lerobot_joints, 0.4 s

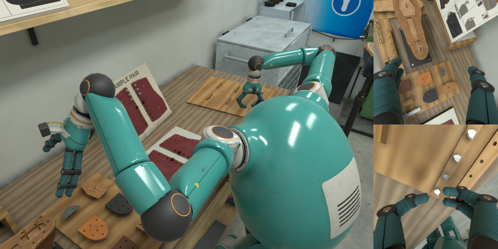R joints 89 95 -62 130 -84 82 2, 396 -293 869, 0 1 -100, -57 -83 -1, 24, tips 0 -21 130, 12 20 131, -12 20 131. L joints 117 146 -62 119 -94 104 -6, 243 625 1129, 20 54 -82, 98 -7 19, 126, tips 0 75 145, 12 -74 147, -12 -74 147. Torso joints 392. Base. Camera -338 676 1611, 64 -50 -58, -62 -79 0
{"right_j1.pos": 89.0, "right_j2.pos": 94.8, "right_j3.pos": -62.1, "right_j4.pos": 129.5, "right_j5.pos": -83.8, "right_j6.pos": 82.1, "right_j7.pos": 2.1, "right_grip.pos": 19, "right_thumb_x.pos": 0.0, "right_thumb_y.pos": -21.3, "right_thumb_z.pos": 129.8, "right_index_x.pos": 11.5, "right_index_y.pos": 20.2, "right_index_z.pos": 130.5, "right_middle_x.pos": -11.5, "right_middle_y.pos": 20.3, "right_middle_z.pos": 131.0, "left_j1.pos": 117.2, "left_j2.pos": 146.5, "left_j3.pos": -62.1, "left_j4.pos": 119.0, "left_j5.pos": -93.9, "left_j6.pos": 104.2, "left_j7.pos": -5.5, "left_grip.pos": 100, "left_thumb_x.pos": 0.0, "left_thumb_y.pos": 75.1, "left_thumb_z.pos": 145.4, "left_index_x.pos": 11.5, "left_index_y.pos": -74.1, "left_index_z.pos": 146.5, "left_middle_x.pos": -11.5, "left_middle_y.pos": -74.1, "left_middle_z.pos": 146.5, "t1.pos": 391.8, "forward.pos": 0.0, "left.pos": 0.0, "turn_left.pos": 0.0}

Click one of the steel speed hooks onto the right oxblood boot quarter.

{"right_j1.pos": 87.3, "right_j2.pos": 94.6, "right_j3.pos": -62.8, "right_j4.pos": 129.8, "right_j5.pos": -85.8, "right_j6.pos": 80.5, "right_j7.pos": 2.2, "right_grip.pos": 19, "right_thumb_x.pos": 0.0, "right_thumb_y.pos": -21.5, "right_thumb_z.pos": 129.9, "right_index_x.pos": 11.5, "right_index_y.pos": 20.3, "right_index_z.pos": 130.4, "right_middle_x.pos": -11.5, "right_middle_y.pos": 20.4, "right_middle_z.pos": 131.0, "left_j1.pos": 117.1, "left_j2.pos": 146.4, "left_j3.pos": -62.1, "left_j4.pos": 119.0, "left_j5.pos": -93.9, "left_j6.pos": 104.3, "left_j7.pos": -5.5, "left_grip.pos": 100, "left_thumb_x.pos": 0.0, "left_thumb_y.pos": 75.1, "left_thumb_z.pos": 145.4, "left_index_x.pos": 11.5, "left_index_y.pos": -74.1, "left_index_z.pos": 146.5, "left_middle_x.pos": -11.5, "left_middle_y.pos": -74.1, "left_middle_z.pos": 146.5, "t1.pos": 391.8, "forward.pos": 0.0, "left.pos": 0.1, "turn_left.pos": 0.0}
